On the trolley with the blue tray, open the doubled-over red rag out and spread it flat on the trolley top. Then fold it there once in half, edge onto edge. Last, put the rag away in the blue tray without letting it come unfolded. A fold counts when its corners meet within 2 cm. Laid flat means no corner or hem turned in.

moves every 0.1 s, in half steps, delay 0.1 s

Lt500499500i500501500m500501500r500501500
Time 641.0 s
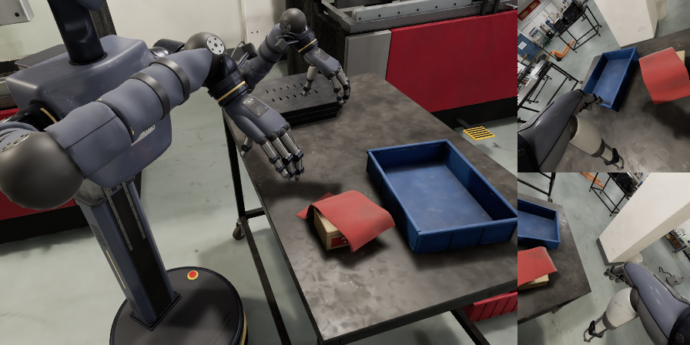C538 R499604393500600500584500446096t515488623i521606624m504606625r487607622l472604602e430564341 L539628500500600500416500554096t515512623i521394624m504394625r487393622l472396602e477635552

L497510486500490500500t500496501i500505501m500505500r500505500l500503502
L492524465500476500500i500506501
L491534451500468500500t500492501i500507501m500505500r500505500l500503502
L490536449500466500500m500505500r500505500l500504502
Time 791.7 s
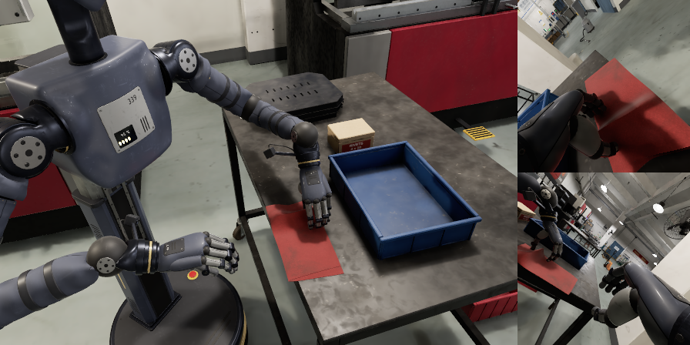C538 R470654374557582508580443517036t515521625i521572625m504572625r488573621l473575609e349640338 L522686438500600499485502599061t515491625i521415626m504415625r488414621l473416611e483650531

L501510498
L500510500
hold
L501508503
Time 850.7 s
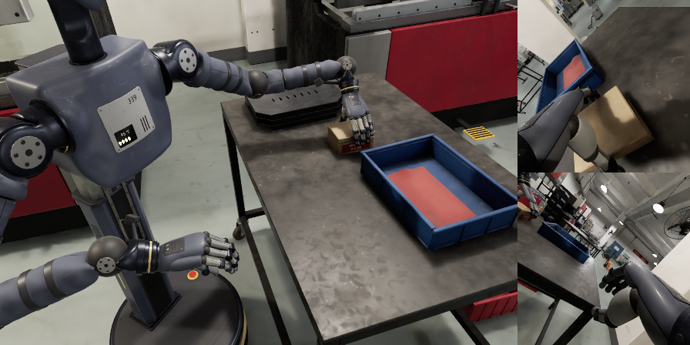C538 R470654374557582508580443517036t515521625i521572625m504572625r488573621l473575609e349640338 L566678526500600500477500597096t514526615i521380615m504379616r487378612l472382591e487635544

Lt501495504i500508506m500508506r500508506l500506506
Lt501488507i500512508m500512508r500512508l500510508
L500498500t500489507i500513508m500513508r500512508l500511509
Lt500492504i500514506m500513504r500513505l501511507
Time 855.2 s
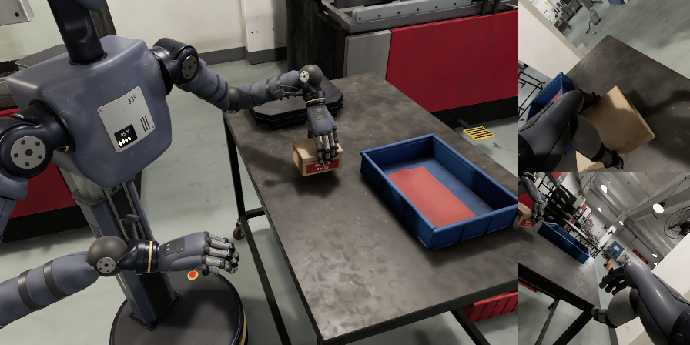C538 R471654374557582508580443517036t515521625i521572625m504572625r488573621l473575609e349640338 L533668485500600501478500598096t515512623i521394624m504400626r488397622l472400604e469649543

L514498402
L514498402
L514498402
L514498402
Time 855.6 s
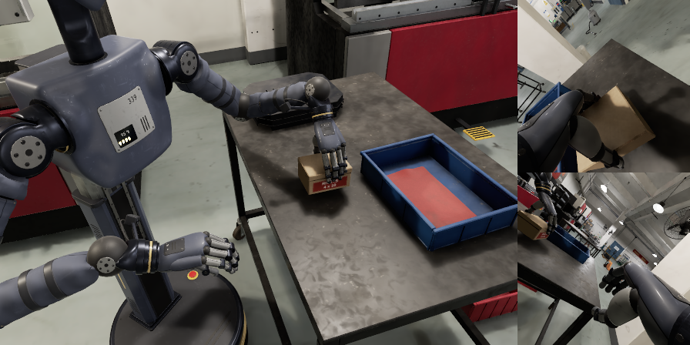C538 R471654374557582508580443517036t515521625i521572625m504572625r488573621l473575609e349640338 L536669464500600501478499598096t515512623i521394624m504400626r488397622l472400604e479652531

L514498402
L514498402
L513500404e530510422
L513502411
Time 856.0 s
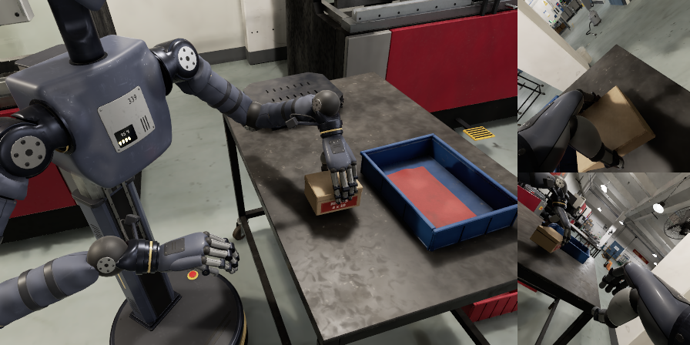C538 R471655374557582508580443517036t515521625i521572625m504572625r488573621l473575609e349640338 L540669443500600500478500598096t515512623i521394624m504400626r488397622l472400604e487654515

L510504418
L509506437
L507510453
L504516474
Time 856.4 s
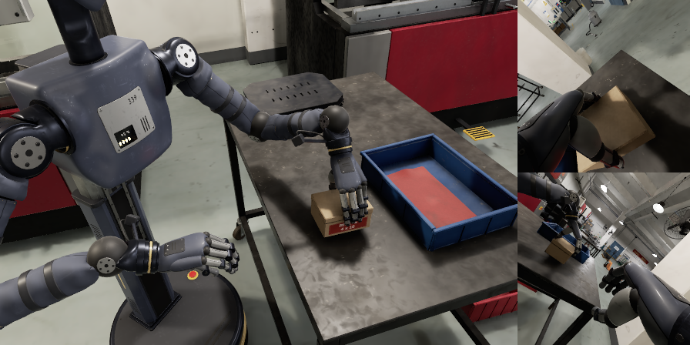C538 R471655374557582508580443517036t515521625i521572625m504572625r488573621l473575609e349640338 L542671427500600500478500598096t515512623i521394624m504400626r488397622l472400604e491654504

L501520487
L499520497
L498518499i500525505m500504501
L499510502
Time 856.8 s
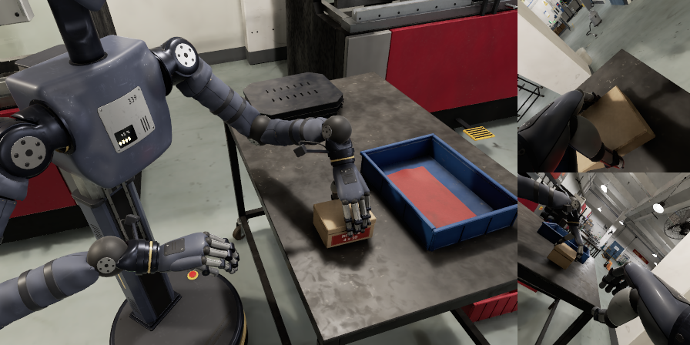C538 R471655374557582508580443517036t515521625i521572625m504572625r488573621l473575609e349640338 L542676424500600500478500598096t515512623i521394624m504400626r488397622l472400604e490655503

hold
hold
hold
L498502499t499485503i500512503m500502500l500501500
L498504499t499500500i500501500m500501500l500499500
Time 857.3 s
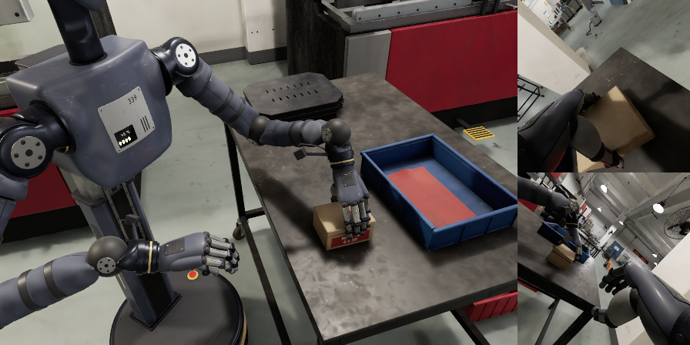C538 R471655374557582508580443517036t515521625i521572625m504572625r488573621l473575609e349640338 L542677424500600500478500598096t515512623i521394624m504400626r488397622l472400604e489655503

Lt500501500i500499499m500498500r500498500
Lt499502499i500498498m500497500r500497500l500498499
Lt499502499i500497498m500496499r500495499l500497498
Lt499504498i500492495m500492497r500492497l499491494
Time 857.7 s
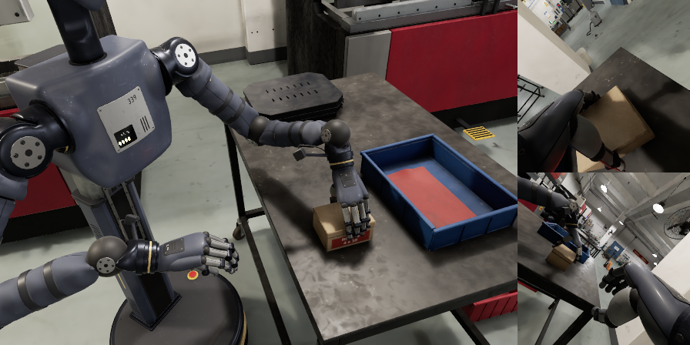C538 R470654374557582508580443517036t515521625i521572625m504572625r488573621l473575609e349640338 L542677424501600500478500598096t516516621i521391622m504397626r487394622l472398604e489655503

Lt499512493i500488492m500487493r500491495l499486490
L500498500t499508495i500492495m500489494r500492495l500488491
L500484500i500498500r500494496l500493495
L500468500t500498500i500502502
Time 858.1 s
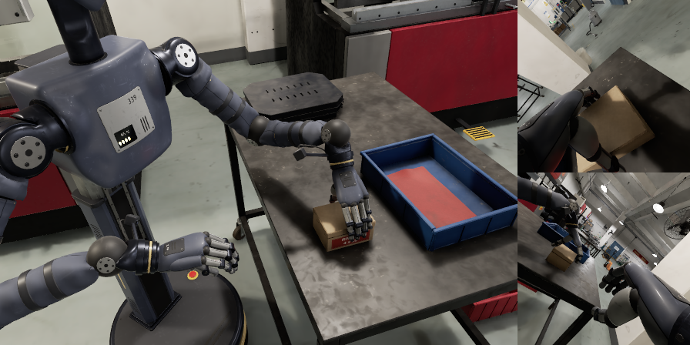C538 R470655374557582508580443517036t515521625i521572625m504572625r488573621l473575609e349640338 L542677424500600500478500598096t515526616i521380615m504384620r487385617l472386595e490655503

L500450500t500498501i500503502m500499499
L500436500
L500428500
L500430500
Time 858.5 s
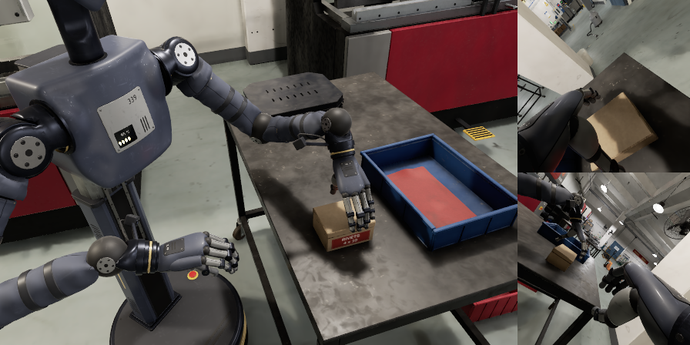C538 R470654374557582508580443517036t515521625i521572625m504572625r488573621l473575609e349640338 L542665424501600500478500598096t515524617i521383617m504383619r487382615l472385594e494651502

L500456500
hold
hold
hold
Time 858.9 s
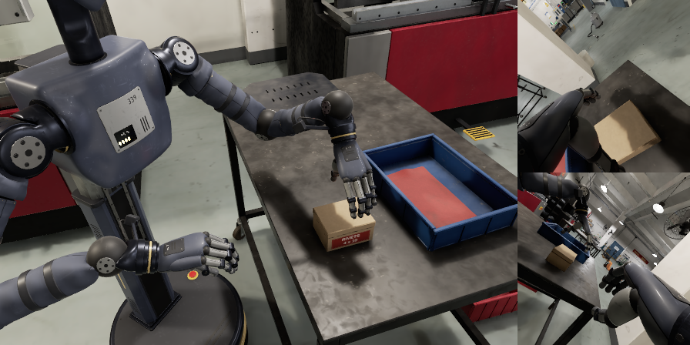C538 R470654374557582508580443517036t515521625i521572625m504572625r488573621l473575609e349640338 L542658424500600500478500598096t515524617i521383617m504383619r487382615l472385594e496649501

hold
L519498533500484500500e494504517
L541494567500468500500e490504537
L549492583500462500500e491500546
L548492583500462500500e492498544
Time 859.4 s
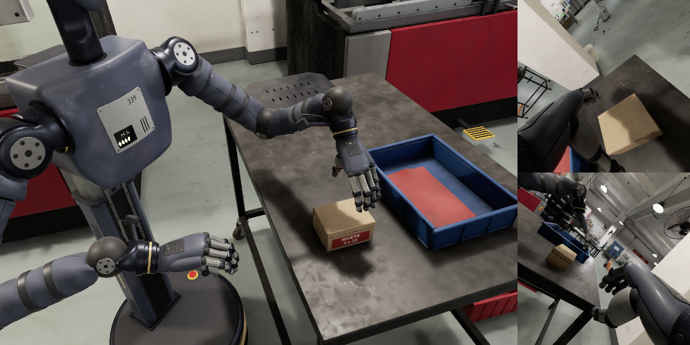C538 R470655374557582508580443517036t515521625i521572625m504572625r488573621l473575609e349640338 L548657433500600500464500593096t515523617i521383617m504383619r487382615l472385594e495650507

L546494580500460500500
L547494578500462500500
L546494580500462500500
L548494581500462500500
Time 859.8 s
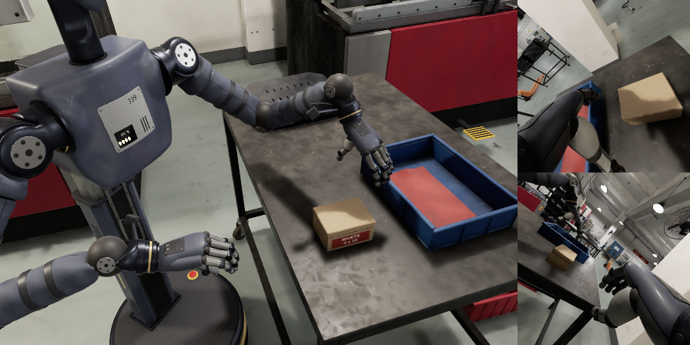C538 R470654374557582508580443517036t515521625i521572625m504572625r488573621l473575609e349640338 L558656451500600499439501579096t515523617i521383617m504383619r487382615l472385594e493649515

L548496581502462501500
L550498577502462501500
L550502577500462500500
L552506578501462498500
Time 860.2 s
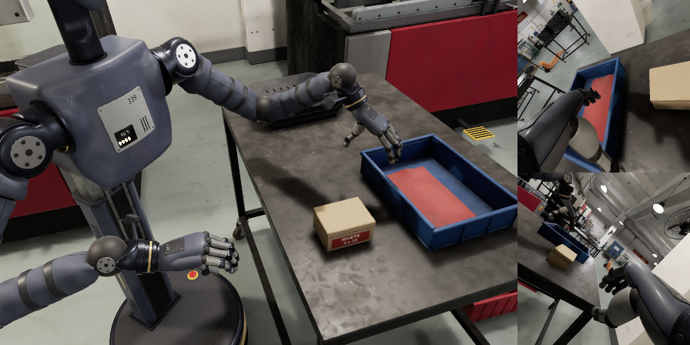C538 R470654374557582508580443517036t515521625i521572625m504572625r488573621l473575609e349640338 L569655468500600499419500558096t515523617i521383617m504383619r487382615l472385594e493647521

L554510576503462499500
L555512575500462500500
L555516575500462500500
L555518575503462499500
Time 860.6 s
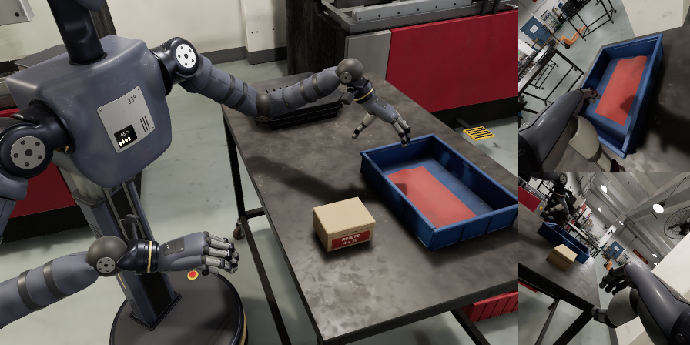C538 R470654374557582508580443517036t515521625i521572625m504572625r488573621l473575609e349640338 L580658484500600499405500533096t515523617i521383617m504383619r487382615l472385594e494645523

L556518573503462499500
L556518573501462498500
L556518573501462498500
L556518573501462498500
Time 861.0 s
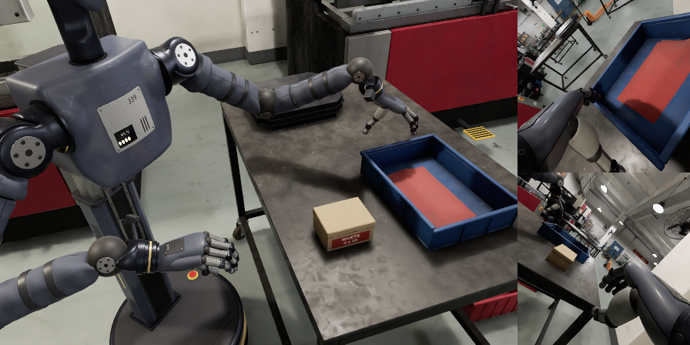C538 R470654374557582508580443517036t515521625i521572625m504572625r488573621l473575609e349640338 L592662501500600499400500504096t515524617i521383617m504383619r487382615l472385594e497641522

L551518567501466498500
L543514555503472499500
L525508531503482499500
hold
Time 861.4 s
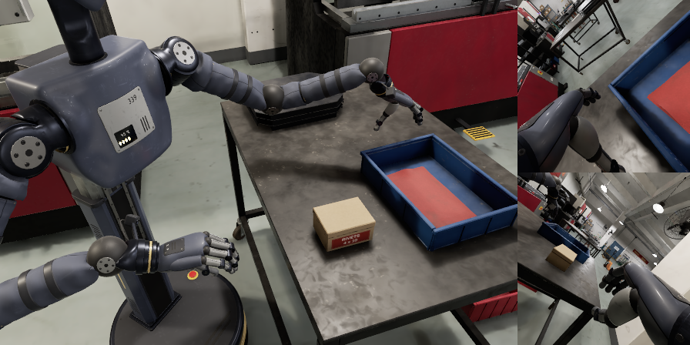C538 R471654374557582508580443517036t515521625i521572625m504572625r488573621l473575609e349640338 L602665514500600500402500481096t515524617i521383617m504383619r487382615l472385594e502637520

L500500500
hold
L494496498
L464474495500504500500
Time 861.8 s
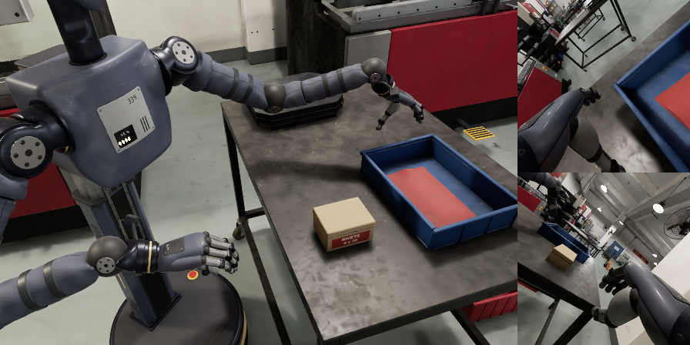C538 R470654374557582508580443517036t515521625i521572625m504572625r488573621l473575609e349640338 L603665514500600500402500480096t515524617i521383617m504383619r487382615l472385594e501637520

L431452491500506500500
L413444488500508500500
L404450487499508502500e457528533
L402460486499510502500
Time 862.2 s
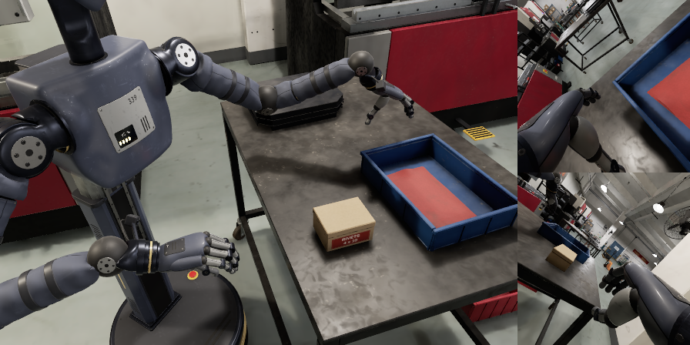C538 R470654374557582508580443517036t515521625i521572625m504572625r488573621l473575609e349640338 L588656512501600500401501484096t515524617i521383617m504383619r487382615l472385594e492643528

L401468485499512502500
L399474485499512504500
L396478486499512504500
L396480486499512502500
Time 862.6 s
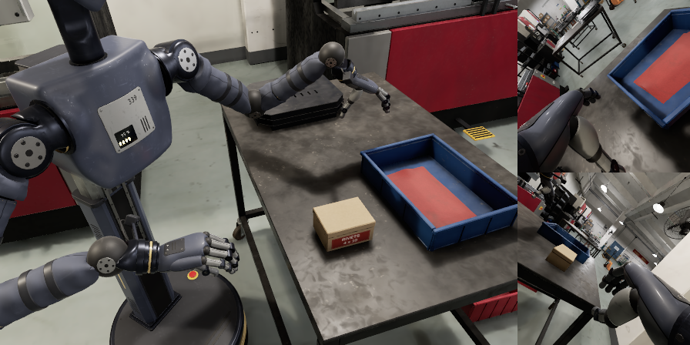C538 R471654374557582508580443517036t515521625i521572625m504572625r488573621l473575609e349640338 L567649509501600500400501492096t515524617i521383617m504383619r487382615l472385594e481649534

L396480486499512502500
L396480486501510503500
L400482487501510503500e454500536
L413484488499510504500e455482556
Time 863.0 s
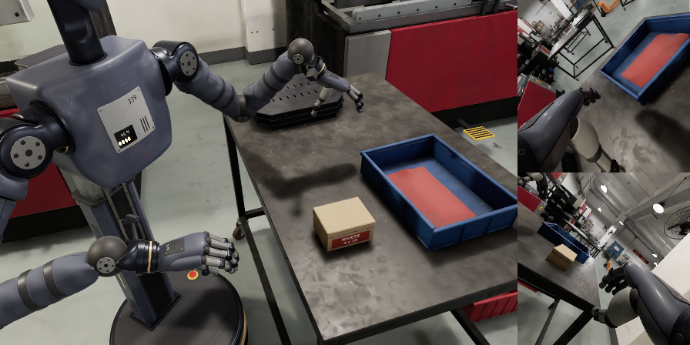C538 R471654374557582508580443517036t515521625i521572625m504572625r488573621l473575609e349640338 L545645506501600500400501499096t515524617i521383617m504383619r487382615l472385594e470652539

L427488489499508504500e462474554
L457492494499506502500e480482531
hold
L501500498
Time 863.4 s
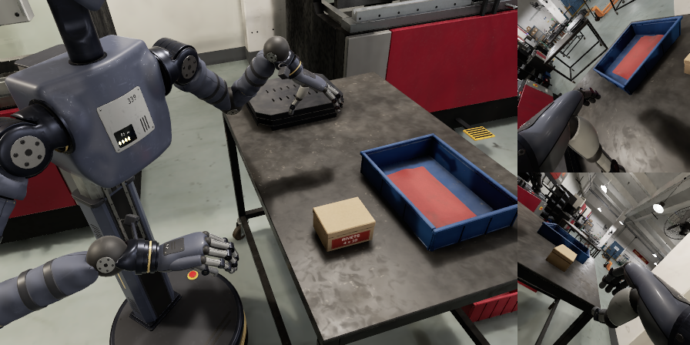C538 R470654374557582508580443517036t515521625i521572625m504572625r488573621l473575609e349640338 L532642505501600500400501504096t515524617i521383617m504383619r487382615l472385594e465649546

hold
hold
hold
hold
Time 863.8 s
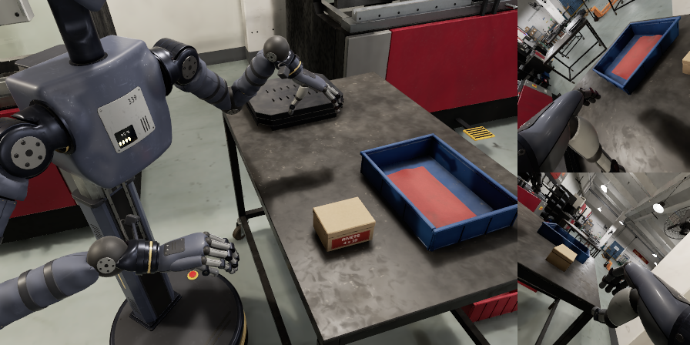C538 R470654374557582508580443517036t515521625i521572625m504572625r488573621l473575609e349640338 L532643505500600500400500505096t515524617i521383617m504383619r487382615l472385594e465649546

L498500499
hold
hold
L499500502
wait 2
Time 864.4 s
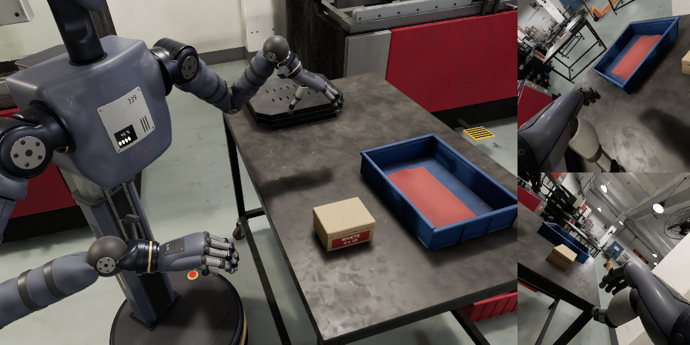C538 R470654374557582508580443517036t515521625i521572625m504572625r488573621l473575609e349640338 L532643505500600500400500505096t515524617i521383617m504383619r487382615l472385594e465649546

hold
hold
hold
hold
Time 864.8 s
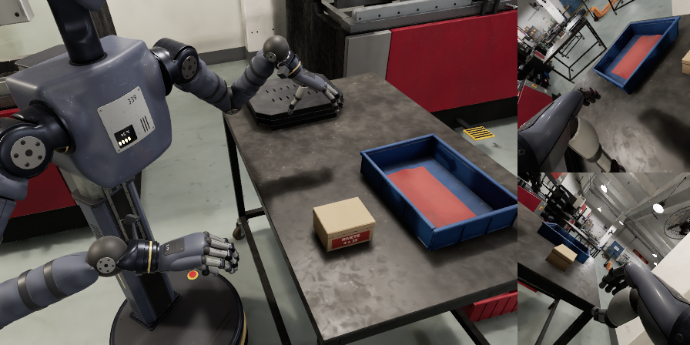C538 R470654374557582508580443517036t515521625i521572625m504572625r488573621l473575609e349640338 L532643505500600500400500505096t515524617i521383617m504383619r487382615l472385594e465649546

hold
hold
hold
hold
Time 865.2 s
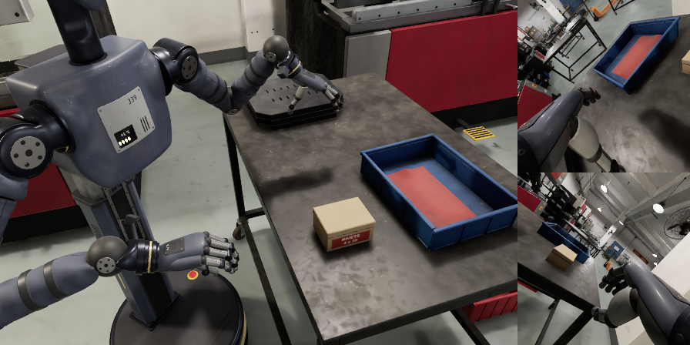C538 R470654374557582508580443517036t515521625i521572625m504572625r488573621l473575609e349640338 L532643505500600500400500505096t515524617i521383617m504383619r487382615l472385594e465649546

done
